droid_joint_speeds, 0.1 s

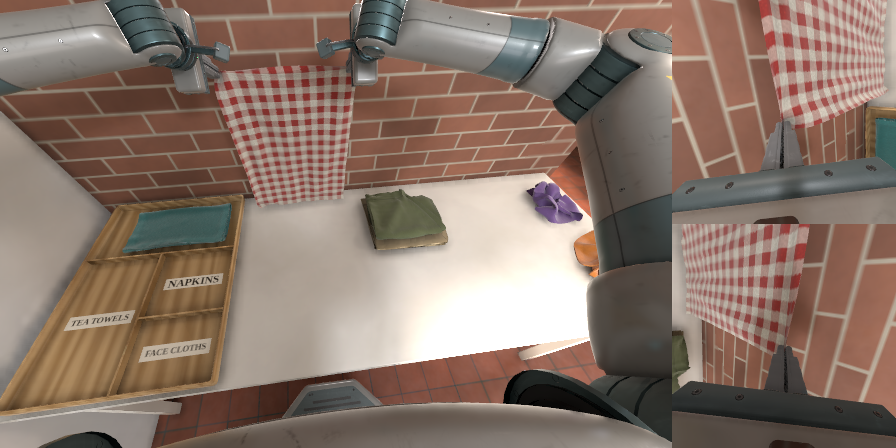R joints 100 31 -88 99 43 -74 -16, 829 -127 1347, 87 2 -50, 50 0 87, 2. L joints 107 40 -98 101 47 -65 -17, 830 217 1347, 87 0 -50, -50 0 -87, 2. Torso joints 855. Base. Head -7 51. Camera 134 -8 1574, 63 -7 -78, -11 -99 0

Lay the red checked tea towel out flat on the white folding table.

[0.00, 0.15, -0.03, 0.47, 0.38, -0.28, 0.20, 1.00, 0.02, 0.12, -0.08, 0.52, 0.21, -0.36, 0.29, 1.00, -0.011, 0.000, 0.000, 0.00, 0.00, 0.00]
